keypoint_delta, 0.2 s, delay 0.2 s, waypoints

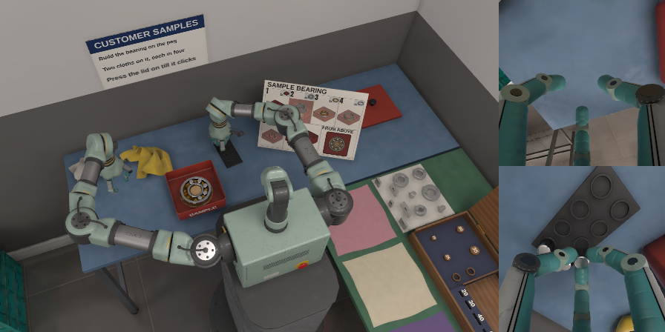R -111 1507 1070, 0 100 1, -76 1 -66, 13, tips 0 -15 145, 13 7 145, -12 7 145. L -484 1394 815, 0 100 0, 89 0 46, 45, tips 0 30 147, 27 -15 146, -26 -15 147. Base. Camera 1560, 0 84 54, 100 -1 0

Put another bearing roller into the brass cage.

R474455462490500490510499508t500505498i493496497m508496496 L499500499497501499505501503t500500500i500500500m500500500 B500500500
